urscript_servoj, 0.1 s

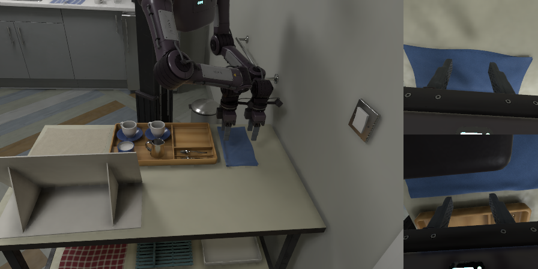R joints 41 31 -84 95 -70 -43 108, 323 -86 67, 0 0 -100, 58 -81 0, 60. L joints 8 -4 -33 76 -16 -85 -95, 417 -17 65, 0 0 -100, 59 -81 0, 60. Torso joints 939. Base. Camera 701 -1008 758, -38 72 -58, 86 51 7
servoj([0.7149, 0.5365, -1.4701, 1.6614, -1.2149, -0.7453, 1.8930]) # right
rq_move(116) # right
servoj([0.1415, -0.0659, -0.5774, 1.3290, -0.2745, -1.4800, -1.6606]) # left
rq_move(116) # left
set_torso([0.939])
set_base([0.000, 0.000, 0.0000])

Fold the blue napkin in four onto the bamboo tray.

servoj([0.7056, 0.5200, -1.4871, 1.6057, -1.1562, -0.7387, 1.8185]) # right
servoj([0.1452, -0.0569, -0.6095, 1.2891, -0.2529, -1.4293, -1.6350]) # left
set_base([0.000, 0.000, 0.0005])
